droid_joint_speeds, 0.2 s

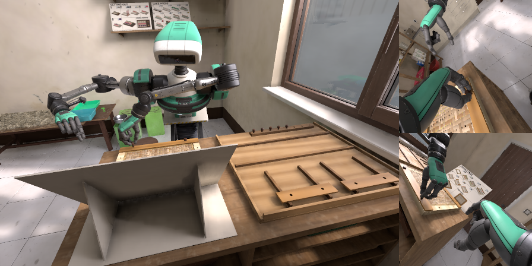R joints 107 122 -87 113 151 -55 -71, 418 -434 113, 36 32 -88, 66 58 48, 50, tips 15 2 124, 15 91 125, 6 44 74, -9 40 66, -21 40 59. L joints 127 -2 -100 95 97 -44 14, 395 -243 58, 4 2 -100, -11 99 2, 5, tips 15 -36 124, 23 -56 125, 6 -57 125, -10 -43 56, -22 -42 51. Torso joints 107. Base. Camera 1102 19 476, -87 5 -49, 9 100 -4

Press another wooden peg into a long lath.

[0.00, 0.00, 0.00, -0.01, 0.00, 0.00, 0.00, 0.48, 0.000, 0.000, 0.000, 0.000, 0.000, 0.000, 0.000, 0.000, 0.000, 0.000, 0.000, 0.000, 0.000, 0.000, 0.000, -0.02, -0.01, -0.03, 0.01, -0.04, 0.03, 0.03, 1.00, 0.000, 0.000, 0.000, 0.000, 0.000, 0.000, 0.000, 0.000, 0.000, 0.000, 0.000, 0.000, 0.000, 0.000, 0.000, 0.000, 0.000, 0.000, 0.00]
